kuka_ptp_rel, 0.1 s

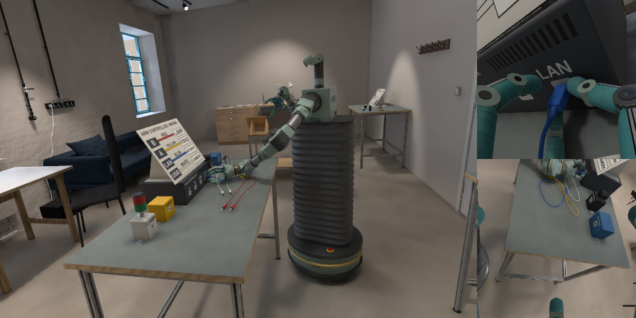R joints 53 43 -22 129 -100 93 -130, 379 -84 340, 4 87 -49, 100 -4 1, 142, tips 0 -82 147, 71 41 147, -71 41 147. L joints 21 65 -58 82 -20 -72 -123, 517 658 52, 75 65 -6, 65 -76 -3, 30, tips 0 21 146, 21 -14 147, -19 -13 146. Torso joints 421. Base. Camera -360 1867 546, 47 -84 -27, -88 -46 -9

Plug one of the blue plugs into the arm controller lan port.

L: GRIP(35.2)
L: SET_thumb({thumb_x 0.0, thumb_y 2.6, thumb_z 0.6})
L: SET_index({index_x 1.5, index_y -0.5, index_z 0.0})
L: SET_middle({middle_x -1.4, middle_y -1.8, middle_z 0.6})
